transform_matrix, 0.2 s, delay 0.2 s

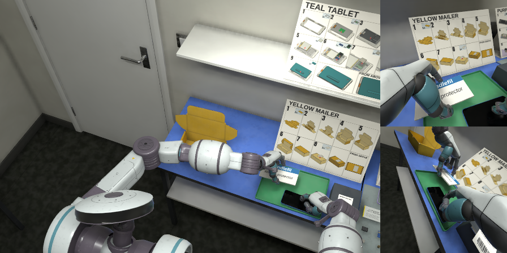R 600 -639 839, 0 0 -100, 82 58 0, 0, tips 44 96 117, 40 136 149, 7 50 80. L 739 -458 865, -1 -43 -90, -100 7 -2, 50, tips 22 -11 153, 21 -109 155, 8 -54 80. Base. Camera -277 -493 2487, 56 25 -79, 34 -94 -6
right matrix: -0.575 0.818 0.003 0.600 0.818 0.575 -0.004 -0.639 -0.005 0.000 -1.000 0.839; gripper: 0.000; thumb: 0.044 0.096 0.117; index: 0.040 0.136 0.149; middle: 0.007 0.050 0.080
left matrix: -0.072 -0.997 -0.011 0.739 -0.902 0.070 -0.426 -0.458 0.425 -0.021 -0.905 0.865; gripper: 0.050; thumb: 0.022 -0.011 0.153; index: 0.021 -0.109 0.155; middle: 0.008 -0.054 0.080
base: 0.000 0.000 0.000

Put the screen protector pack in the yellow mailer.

right matrix: -0.571 0.821 0.000 0.598 0.821 0.571 0.000 -0.639 0.000 0.000 -1.000 0.837; index: 0.040 0.137 0.149
left matrix: -0.049 -0.998 -0.029 0.742 -0.915 0.057 -0.400 -0.420 0.401 0.007 -0.916 0.889; gripper: 0.036; thumb: 0.023 -0.029 0.152; index: 0.022 -0.093 0.155; middle: 0.008 -0.056 0.078
